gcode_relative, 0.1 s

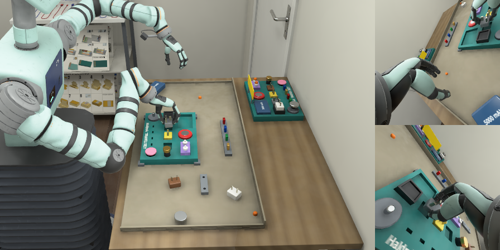R 461 67 863, 10 -10 -99, 99 1 10, 23, tips 13 21 104, 18 56 105, 4 56 105. L 484 342 946, 0 0 -100, -85 53 0, 47, tips 12 -9 104, 18 -69 105, 3 -69 105. Base. Camera 514 -1069 1670, 1 81 -59, 100 -2 -1

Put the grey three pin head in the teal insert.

T1 G91 G1 X0.0 Y0.0 Z0.0 A0.0 B0.0 C0.0 S7.7
T2 G91 G1 X0.0 Y0.0 Z0.0 A0.0 B0.0 C0.0 S47.6
